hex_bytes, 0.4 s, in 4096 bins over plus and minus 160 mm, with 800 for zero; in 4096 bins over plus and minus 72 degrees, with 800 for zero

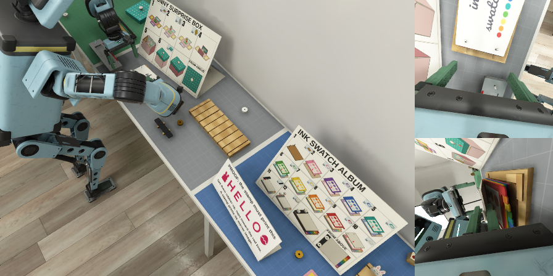R -259 1109 1005, -59 21 78, 12 98 -17, 13. L -380 1104 1123, 16 97 -20, -79 0 -61, 110. Base. Camera 1168, 0 84 54, 100 0 0

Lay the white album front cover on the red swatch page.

8028027F07EE80E800BEB800800800800800800000800800800
